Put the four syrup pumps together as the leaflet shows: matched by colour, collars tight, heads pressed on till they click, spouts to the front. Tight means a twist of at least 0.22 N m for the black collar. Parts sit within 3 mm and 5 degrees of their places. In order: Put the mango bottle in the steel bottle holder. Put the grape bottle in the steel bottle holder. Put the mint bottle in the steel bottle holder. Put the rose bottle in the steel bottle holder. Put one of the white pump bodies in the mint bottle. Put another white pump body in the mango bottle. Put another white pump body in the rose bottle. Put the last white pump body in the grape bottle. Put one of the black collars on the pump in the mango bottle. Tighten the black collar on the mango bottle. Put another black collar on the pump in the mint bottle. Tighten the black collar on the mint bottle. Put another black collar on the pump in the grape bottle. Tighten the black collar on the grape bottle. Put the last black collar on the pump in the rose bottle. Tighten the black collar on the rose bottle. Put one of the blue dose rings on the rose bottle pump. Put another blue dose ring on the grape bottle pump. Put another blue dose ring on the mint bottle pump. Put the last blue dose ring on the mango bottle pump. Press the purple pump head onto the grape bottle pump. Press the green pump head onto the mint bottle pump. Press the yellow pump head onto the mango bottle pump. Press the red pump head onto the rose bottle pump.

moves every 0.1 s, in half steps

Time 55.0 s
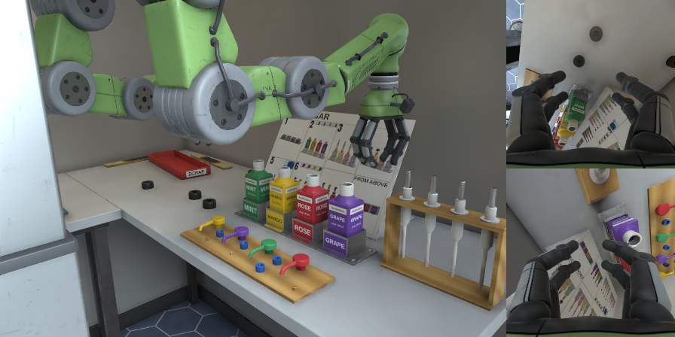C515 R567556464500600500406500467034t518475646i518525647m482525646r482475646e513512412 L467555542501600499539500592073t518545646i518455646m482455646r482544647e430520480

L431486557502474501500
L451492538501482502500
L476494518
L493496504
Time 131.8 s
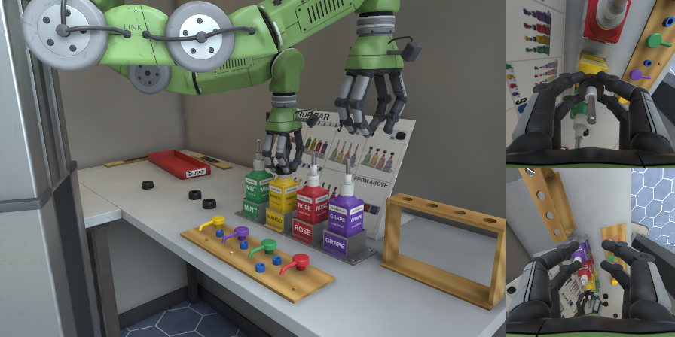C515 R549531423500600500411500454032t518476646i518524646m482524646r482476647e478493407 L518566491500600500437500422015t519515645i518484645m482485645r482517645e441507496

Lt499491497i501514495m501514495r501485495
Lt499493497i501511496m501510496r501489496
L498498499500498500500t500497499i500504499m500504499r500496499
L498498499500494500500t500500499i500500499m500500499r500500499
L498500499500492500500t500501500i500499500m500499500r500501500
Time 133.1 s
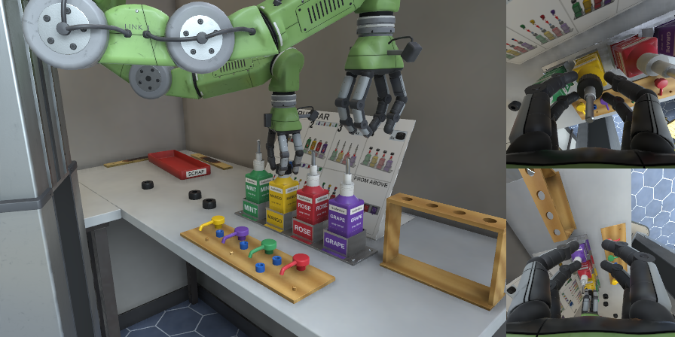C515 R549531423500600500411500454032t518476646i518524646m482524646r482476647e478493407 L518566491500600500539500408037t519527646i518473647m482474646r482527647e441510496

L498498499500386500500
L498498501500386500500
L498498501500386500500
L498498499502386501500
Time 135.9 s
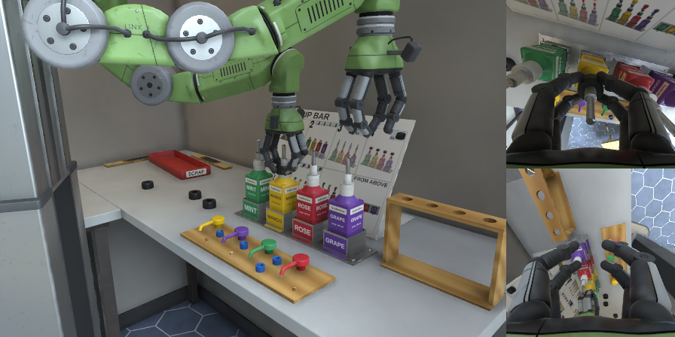C515 R549530423500600500411500454032t518476646i518524646m482524646r482476647e478493407 L518567491500600500578500438015t519515645i518483645m482484645r482517645e441514496

L498498499500546500500t499490496i500516494m500515494r500485494
L498500499500546500500
L498500499500546500500t499490496i500516494
L498498499500546500500t499488495i500518492m500517493r500482493
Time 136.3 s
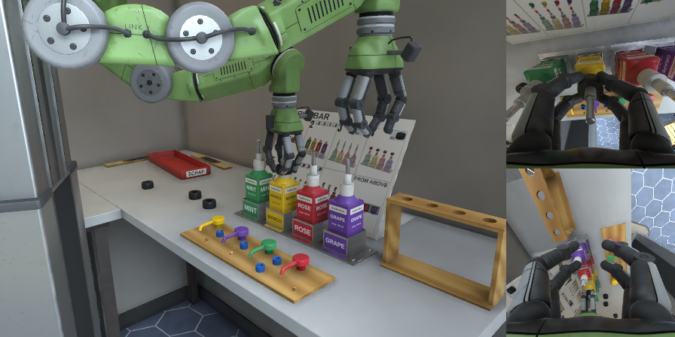C515 R549530423500600500411500454032t518476646i518524646m482524646r482476647e478493407 L518567491500600500549501413016t520515645i518483646m482484645r482517645e441512496

L498498499498544499500t499487494i500521491m500519492r500480491
L498500499498534499500t499485493i500524489m500522490r500478490
L498500499500522500500t498486494i500523490m500520491
L498498499500498500500i500522490r500480491
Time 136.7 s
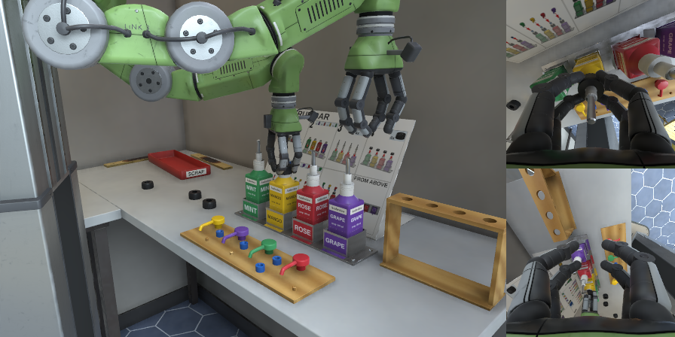C515 R549530423500600500411500454032t518476646i518524646m482524646r482476647e478493407 L518567492499600500530500405014t521514645i518483645m482485645r482516645e441511496

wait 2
L498500499500500500500
hold
Lt498487494i500521491m500519492
L498500499500498500500t499492497i500515494m500513495r500486495
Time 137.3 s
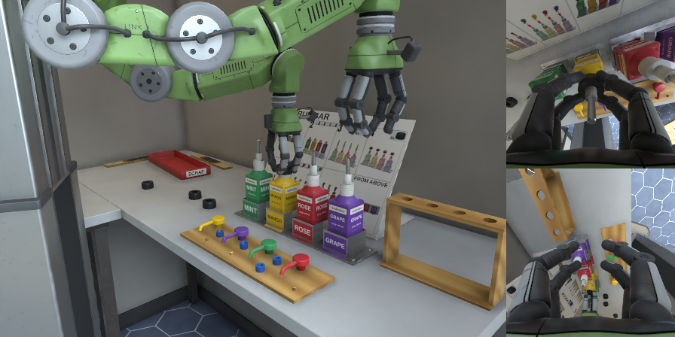C515 R549530423500600500411500454032t518476646i518524646m482524646r482476647e478493407 L518567491499600500534500406014t521514645i518483645m482485645r482516645e441512496

L498500499500494500500t499503500i500502499m500500499r500499500
L498500499500494500500t499511501i500492501m500490501r500509501
Lt498512501i500490501m500488502r500511502
Lt498512501i500490501m500487502r500511501
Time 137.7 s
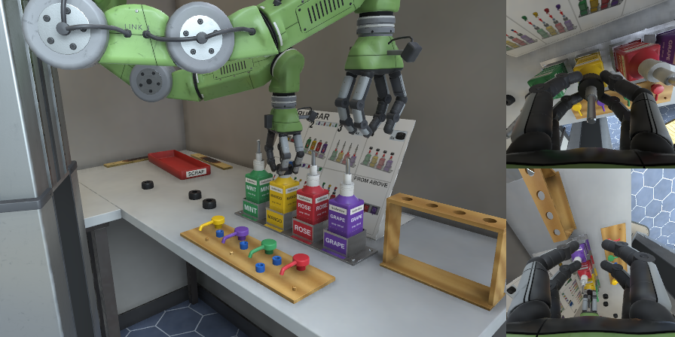C515 R549531423500600500411500454032t518476646i518524646m482524646r482476647e478493407 L518567491499600500537500407028t520523646i518478646m482479646r482522646e441512496

Lt498505501m500494501
L498496499t499502500m500497500r500503500
L498476499t499504500i500495500m500496500r500504500
L498452499i500496500
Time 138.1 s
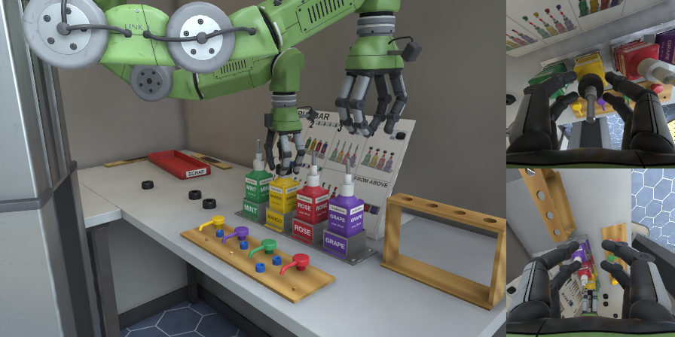C515 R549531423500600500411500454032t518476646i518524646m482524646r482476647e478493407 L518565491499600500537500407041t518529646i518471646m482472646r482528646e441511496

L498428501t500503500
L499414504500498500500
L500420527500482500500
L504436557500466500500e521476508
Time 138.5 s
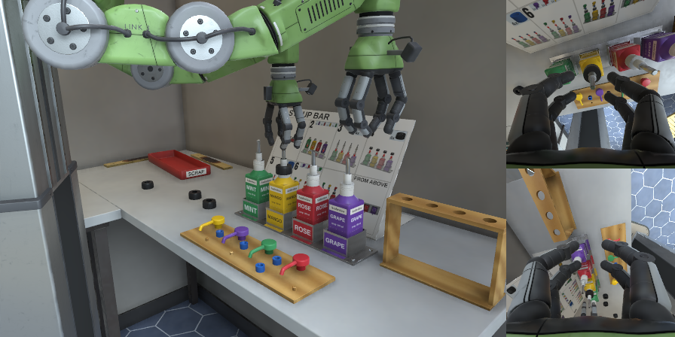C515 R549531423500600500411500454032t518476646i518524646m482524646r482476647e478493407 L518550492500600500539500408047t518532646i518469646m482469647r482531646e443504496

L507458581499450502500e525488514
L511472599499440502500
L509480605502436501500
L504486606502432501500
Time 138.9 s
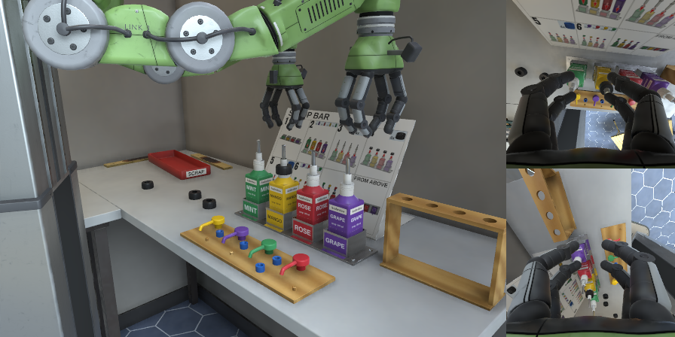C515 R549531423500600500411500454032t518476646i518524646m482524646r482476647e478493407 L520541514500600499576499435047t518532646i518468646m482469647r482531646e448502500

L496492599502430501500
L485498594502428501500
L473508592502430501500e501506523
L462520593502434501500e492504521
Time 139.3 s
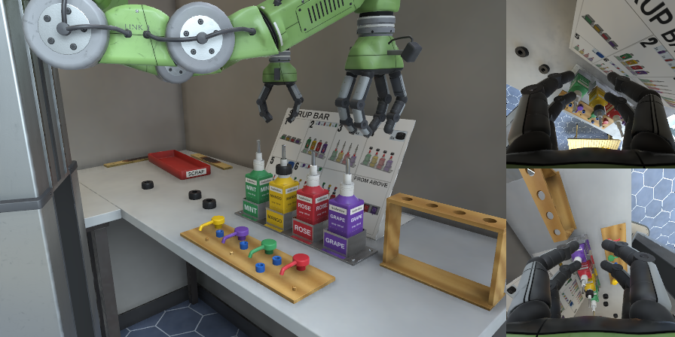C515 R549530423500600500411500454032t518476646i518524646m482524646r482476647e478493407 L518541535500600499598500483047t518532646i518468646m482469647r482531646e451502506

L456530593502438501500e490510520
L453536595504440501500
L451540596502442501500
L452540594502444499500
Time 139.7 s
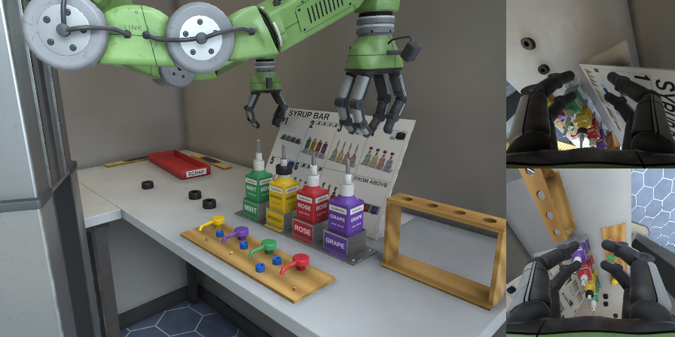C515 R549530423500600500411500454032t518476646i518524646m482524646r482476647e478493407 L508549556500600499596501528047t518532646i518468646m482469647r482531646e449506512

L453548588502442499500
L457554581502440501500
L463562570504436501500
L468570559504430501500
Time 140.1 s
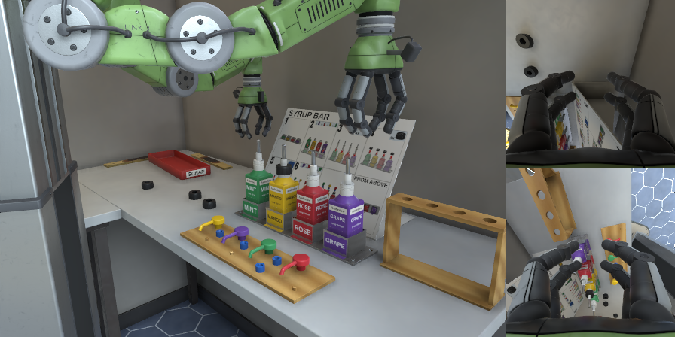C515 R549530424500600500411500454032t518476646i518524646m482524646r482476647e478493407 L500561574500600499573501568047t518532646i518468646m482469647r482531646e449513518

L477576543502430501500
L483576528502434499500
L490564514502446499500
L497546503502462499500
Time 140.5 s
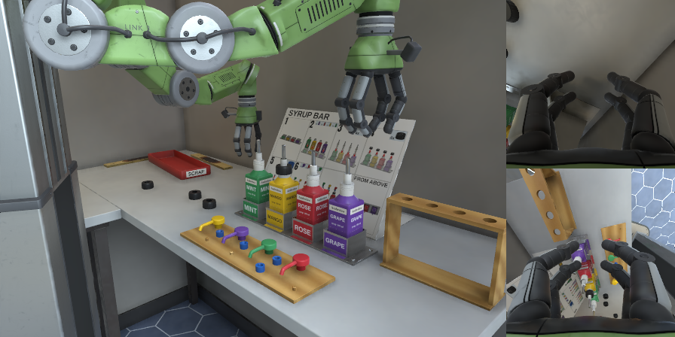C515 R549530424500600500411500454032t518476646i518524646m482524646r482476647e478493407 L496575582500600499537501593047t518532646i518468646m482469647r482531646e449519521

L501524498502480499500
L499508496
hold
hold
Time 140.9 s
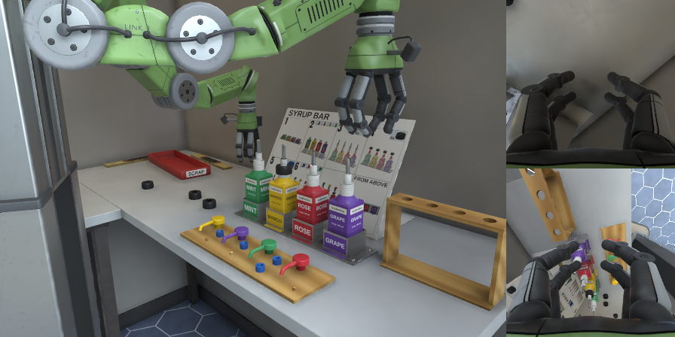C515 R549530423500600500411500454032t518476646i518524646m482524646r482476647e478493407 L496580582500600499524500597047t518532646i518468646m482469647r482531646e448520521

hold
hold
B499498503
B495491514
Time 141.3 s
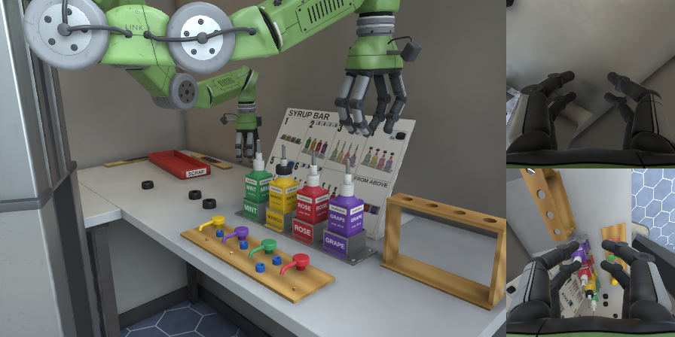C515 R549531424500600500412500453032t518476646i518524646m482524646r482476647e478493407 L495580582500600499524500597047t518532646i518468646m482469647r482531646e448520521

B489480531
B483469547
B480461557
B478456564
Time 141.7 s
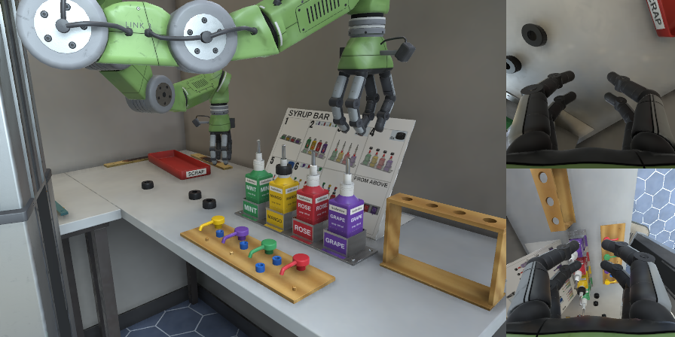C515 R546530428500600500419500441032t518476646i518524646m482524646r482476647e478493401 L469580576501600500509500600047t518532646i518468646m482469647r482531646e434520510

B477454567
B478457564
B481463556
B486471544
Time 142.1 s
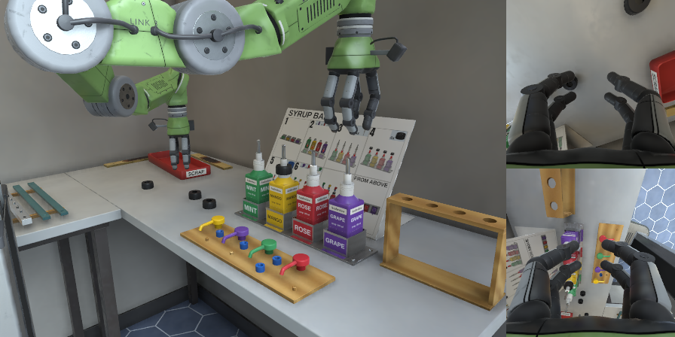C515 R542530431500600500432500427032t518476646i518524646m482524646r482476647e481493394 L440580563501600500491500600047t518532646i518468646m482469647r482531646e416520492

B491481529
B496492512
hold
hold
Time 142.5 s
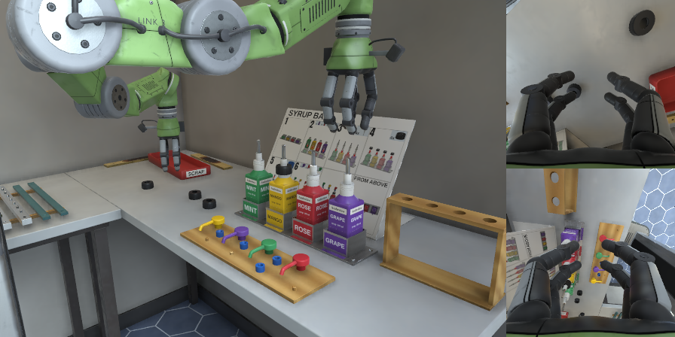C515 R542531433500600500434500425032t518476646i518524646m482524646r482476647e482493391 L435580561501600500487500599047t518532646i518468646m482469647r482531646e412520487

hold
hold
hold
hold
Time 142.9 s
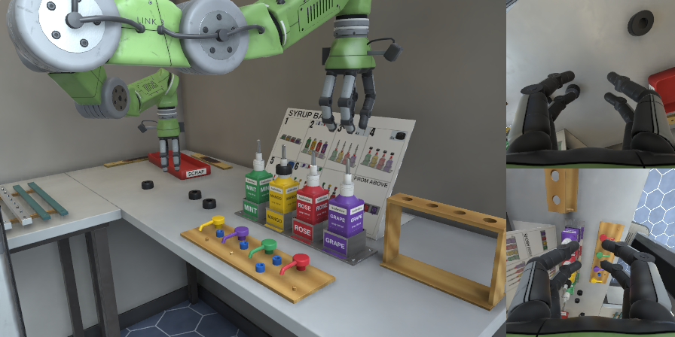C515 R542530433500600500434500425032t518476646i518524646m482524646r482476647e482493391 L434580561501600500487500599047t518532646i518468646m482469647r482531646e412520487

hold
hold
hold
L481502513500486500500
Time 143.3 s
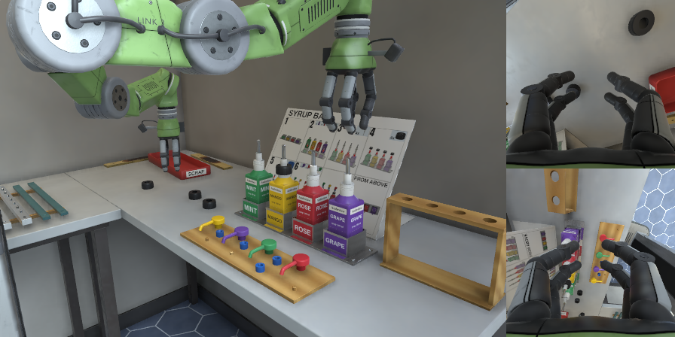C515 R542531433500600500434500425032t518476646i518524646m482524646r482476647e482493391 L434580561501600500486500599047t518532646i518468646m482469647r482531646e412520487

L461504528500470500500
L441504545500454500500
L427508558500442500500
L419512564502436501500
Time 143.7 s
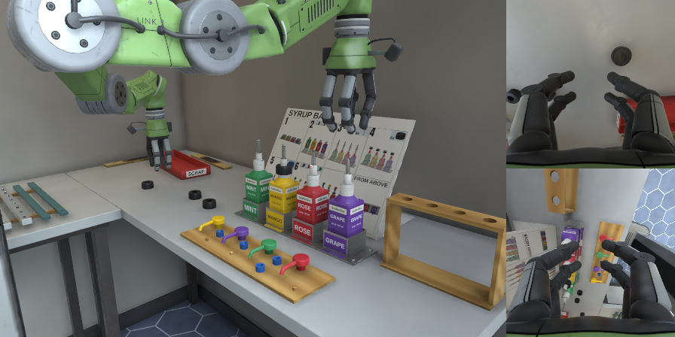C515 R542530433500600500434500425032t518476646i518524646m482524646r482476647e482493391 L421582572501600499451501587047t518532646i518468646m482469647r482531646e410519495

L417516561501438502500
L436520546502450501500
L458526529502464501500
L480526513502480501500
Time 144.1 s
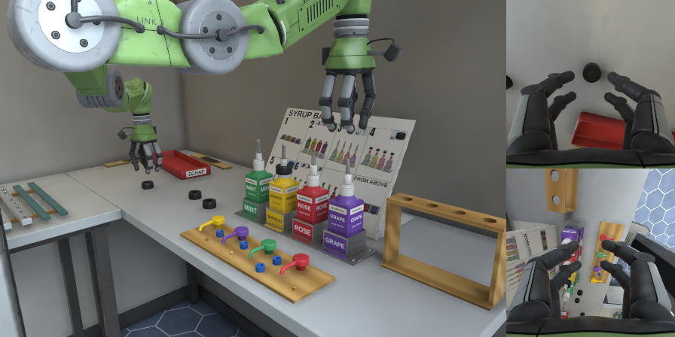C515 R542530433500600500434500425032t518476646i518524646m482524646r482476647e482493391 L409588582501600499425501566047t518532646i518468646m482469647r482531646e406516505

L494518500
L499510496
L501506496
hold
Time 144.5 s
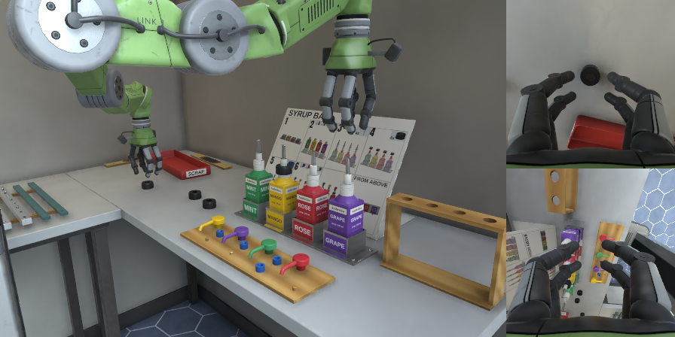C515 R542530433500600500434500425032t518476646i518524646m482524646r482476647e482493391 L409591582501600500424500565047t518532646i518468646m482469647r482531646e405516505

hold
hold
hold
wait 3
L501496496
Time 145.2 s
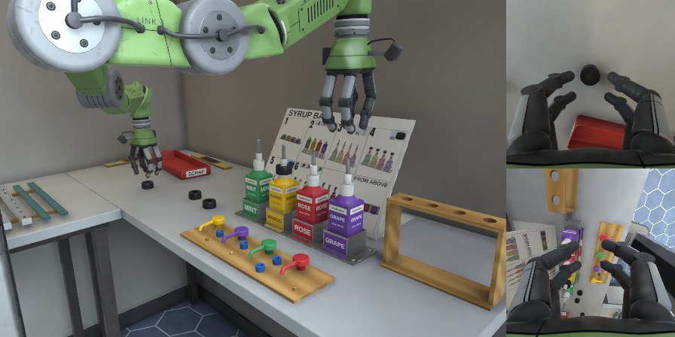C515 R542530433500600500434500425032t518476646i518524646m482524646r482476647e482493391 L409591582500600500424500565047t518532646i518468646m482469647r482531646e406516505

hold
hold
hold
L499518496499510502500
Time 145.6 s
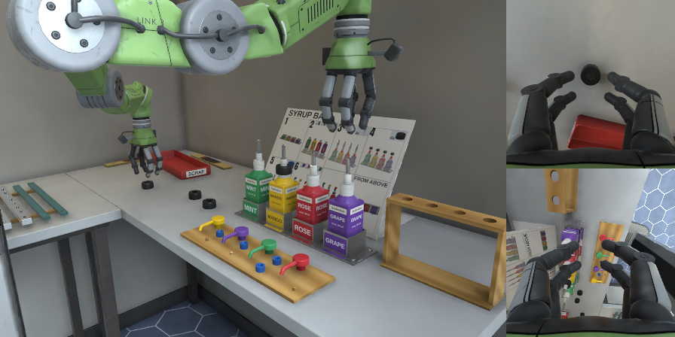C515 R542530433500600500434500425032t518476646i518524646m482524646r482476647e482493391 L409591582500600500425500566047t518532646i518468646m482469647r482531646e406516505

L500536494499520502500
L500544494500516500500
L499542498
L499524498
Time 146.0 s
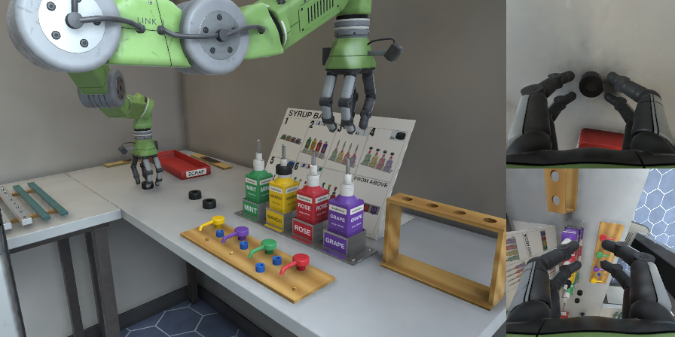C515 R542530433500600500434500425032t518476646i518524646m482524646r482476647e482493391 L409600581500600499431500573047t518532646i518468646m482469647r482531646e406516507

hold
L499498496502500501500
hold
Lt500498500i500503500m500503500r500498500
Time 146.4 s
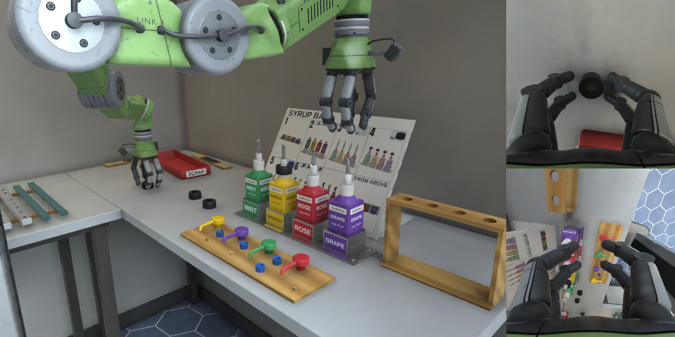C515 R542530433500600500434500425032t518476646i518524646m482524646r482476647e482493391 L409600581500600500431500573047t518532646i518468646m482469647r482531646e406516507

L499498498t500492500i500508500m500508500r500492500
L499500498t500488500i500512500m500512500r500488500
L499502498t500488500i500512500m500512500r500488500
Lt500497499i500505499m500505499r500495499
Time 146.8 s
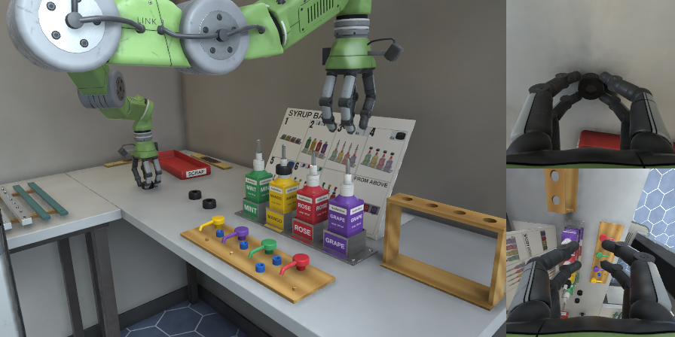C515 R542530433500600500434500425032t518476646i518524646m482524646r482476647e482493391 L409601581500600500431500573023t518519646i518480647m482480647r482520647e406516507

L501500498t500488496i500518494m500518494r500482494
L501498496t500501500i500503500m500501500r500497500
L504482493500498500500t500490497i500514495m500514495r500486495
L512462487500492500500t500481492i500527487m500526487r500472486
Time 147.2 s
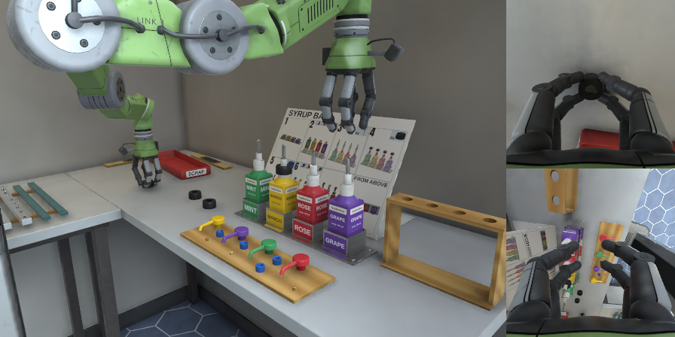C515 R542530433500600500434500425032t518476646i518524646m482524646r482476647e482493391 L409599581499600500430500572017t519517645i518484646m482484645r482517646e406517506

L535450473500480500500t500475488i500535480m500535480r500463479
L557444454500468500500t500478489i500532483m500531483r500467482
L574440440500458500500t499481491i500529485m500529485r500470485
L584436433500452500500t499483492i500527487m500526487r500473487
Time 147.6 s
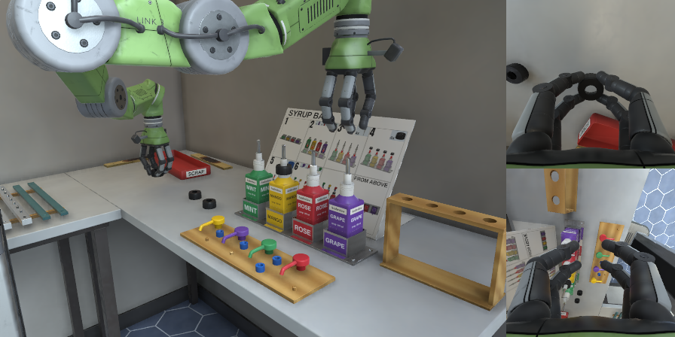C515 R542530433500600500434500425032t518476646i518524646m482524646r482476647e482493391 L420588572499600501417499555014t520515645i518484645m482485645r482516645e409521495

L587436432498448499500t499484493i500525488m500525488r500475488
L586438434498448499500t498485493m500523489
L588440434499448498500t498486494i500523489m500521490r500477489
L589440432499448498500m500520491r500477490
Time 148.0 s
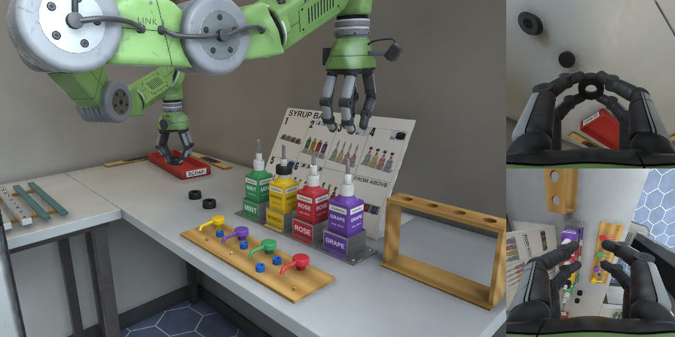C515 R542531433500600500434500425032t518476646i518524646m482524646r482476647e482493391 L441573556500600502401499515015t520515645i518484645m482486645r482516645e414522485

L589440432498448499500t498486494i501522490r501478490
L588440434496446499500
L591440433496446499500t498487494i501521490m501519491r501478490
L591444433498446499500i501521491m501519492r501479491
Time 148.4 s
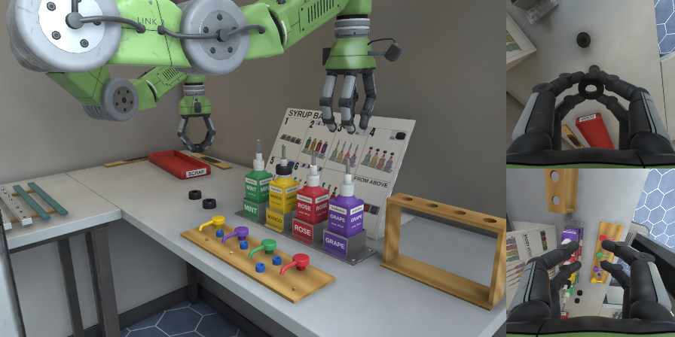C515 R542530433500600500434500425032t518476646i518524646m482524646r482476647e482493391 L461561542499600501403499475015t520515645i518484645m482486645r482516645e419521481

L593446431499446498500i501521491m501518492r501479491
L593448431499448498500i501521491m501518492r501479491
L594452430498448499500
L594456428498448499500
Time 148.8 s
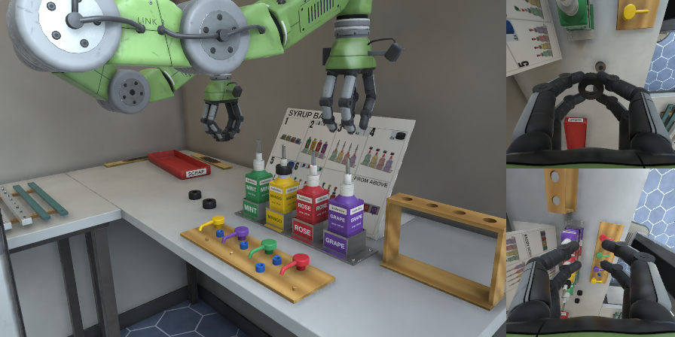C515 R542530433500600500434500425032t518476646i518524646m482524646r482476647e482493391 L481550527499600500420500440015t520515645i518484645m482486645r482516645e426516479

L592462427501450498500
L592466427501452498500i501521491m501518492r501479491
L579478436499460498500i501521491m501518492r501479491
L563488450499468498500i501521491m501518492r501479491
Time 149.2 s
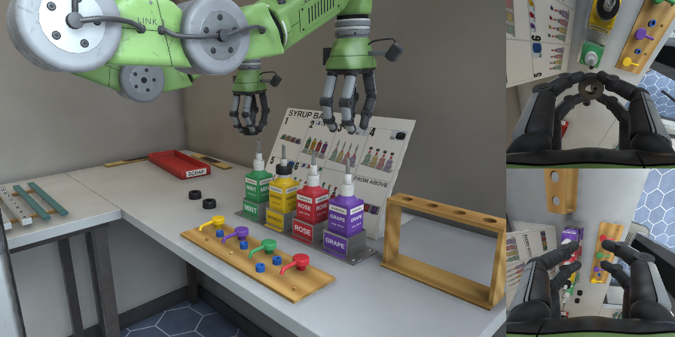C515 R542531433500600500434500425032t518476646i518524646m482524646r482476647e482493391 L499545513499600501444500417015t520515645i518484645m482486645r482516645e436510477

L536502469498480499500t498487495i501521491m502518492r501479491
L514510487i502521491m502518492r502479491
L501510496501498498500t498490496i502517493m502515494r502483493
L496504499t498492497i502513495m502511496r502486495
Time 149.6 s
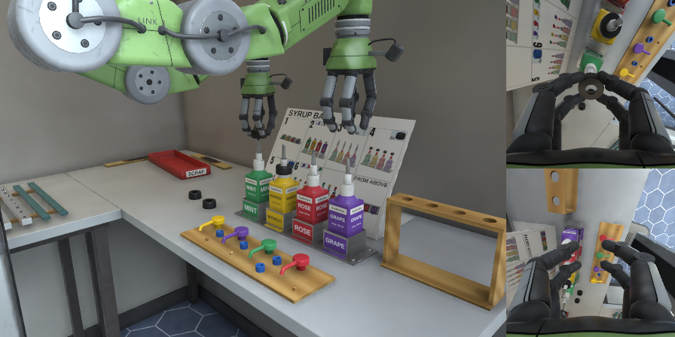C515 R542531433500600500434500425032t518476646i518524646m482524646r482476647e482493391 L503546510499600500450500414015t520516645i518484645m482486645r482516645e439511476

L496502499i502513495m502510496r502487495
Lt498492497i502513495m502510496r502487495
Li502513495m502510496r502487495
Lt498493497i502512495m502510496r502487495
Li502512495m502510496r502487495
Li502512495m502510496r502488495
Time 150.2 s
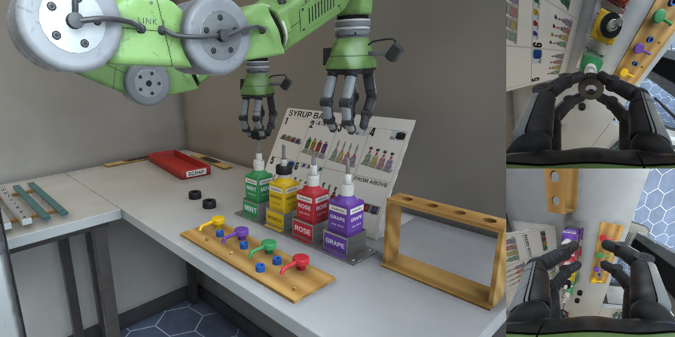C515 R542531433500600500434500425032t518476646i518524646m482524646r482476647e482493391 L503547510500600500450500414016t519516646i518484645m482485645r482516646e439512476

Lt498492497i502513495m502510496r502487495
L496500501i502513495m502511496r502486495
Li502514495m502511496r502486495
Li502514495m502511496r502486495
Li502514495m502511496r502486495
Li502514494m502511496r502486494
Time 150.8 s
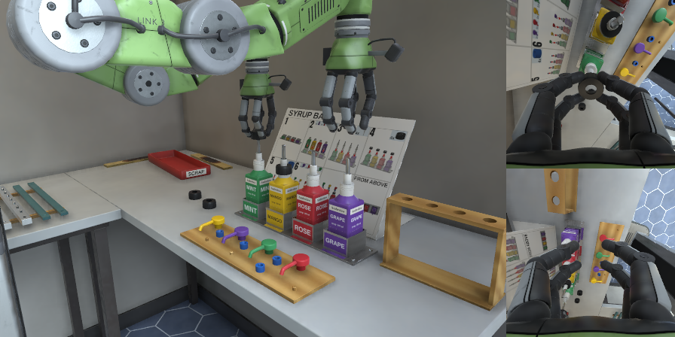C515 R542531433500600500434500425032t518476646i518524646m482524646r482476647e482493391 L503547510500600500450500414016t519516646i518484645m482485645r482516646e439512476

L496504499500494500500i503513495m503511497r503487495
L496516499498486499500i503513495m503511497r503487495
L496534499498486499500i503513495m503511496r503487495e494518498
L498554499501492498500i503513495m503511496r503487495
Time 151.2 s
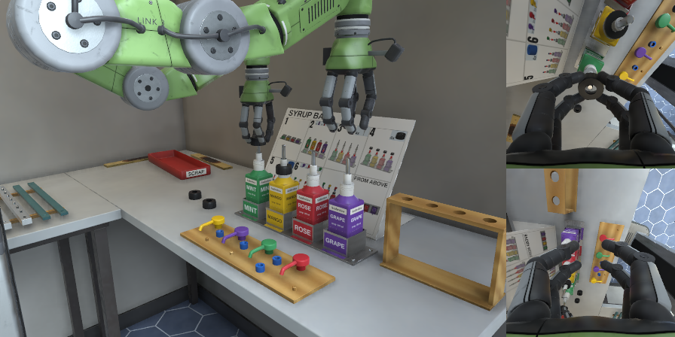C515 R542531433500600500434500425032t518476646i518524646m482524646r482476647e482493391 L503553510500600499457499410016t519516646i518484645m482485646r482516646e438514476

L498564499i503514494m503512495r503486494
L498560499t498490496i503516494m503514495r503484494
L498542499500526500500t498488495i503518492m503516493r503482492
L496518499500570500500i503519492m503517493r503481492
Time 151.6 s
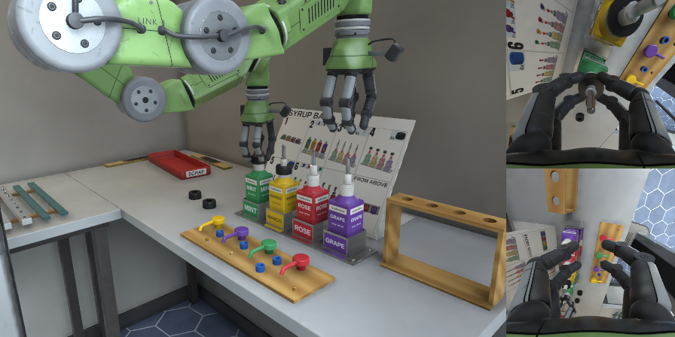C515 R542530433500600500434500425032t518476646i518524646m482524646r482476647e482493391 L503564510500600500444499417016t519516646i518484645m482485645r482516645e437520475

L496504499501602498500i503518492m503516493r503481492
L497504497501612498500i503518492m503516493r503481492
L496504499500614500500i503519492m503516493r503481492
L498504499499614502500t498487495i503519492m503517493r503481492
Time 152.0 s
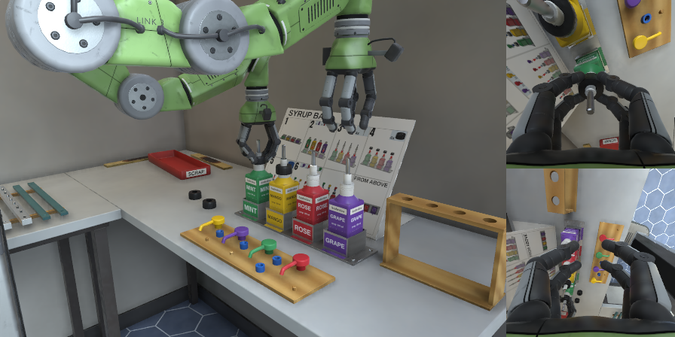C515 R542530432500600500434500425032t518476646i518524646m482524646r482476647e482493391 L503564510500600500401500485015t519516645i518484645m482485645r482516645e436519475

L498504499499614502500t498487494i503519491m503517493r503480491
L496502499500614500500i503519491m503517493r503480491
L496502499500614500500i503519491m503517493r503480491
L496504499500616500500i503520491m503518492r503479491
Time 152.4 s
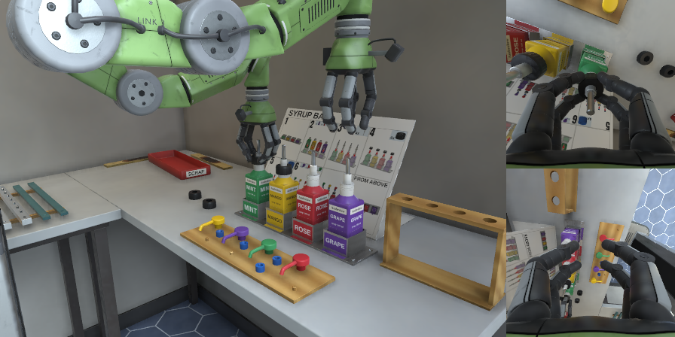C515 R542531433500600500434500425032t518476646i518524646m482524646r482476647e482493391 L503564510500600500424500565015t519516645i518484645m482485645r482516645e436517474

L496502499500614500500t498486494i503521491m503519492r503478490
L496502501499614502500i503522490m503520491r503478489
L498502501499614502500t498485493i503522490m503520491r503477489
L498502501500614500500i503522490m503520491r503478490
